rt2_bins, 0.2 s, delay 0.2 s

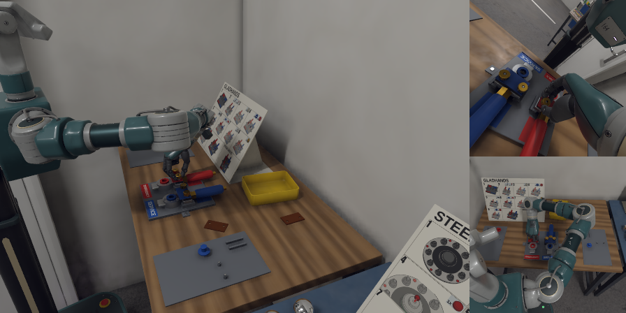R 441 -146 941, 1 -2 -100, -99 16 -1, 11, tips 14 35 123, 23 62 124, 6 60 124, -10 40 62, -21 39 56. Base. Camera 50 -1087 1530, 49 74 -46, 83 -56 -1

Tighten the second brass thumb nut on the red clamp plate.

0 129 127 128 128 127 46 254 128 128 128 128 128 128 128 128 128 128 129 127 128 128 127 128 128 128
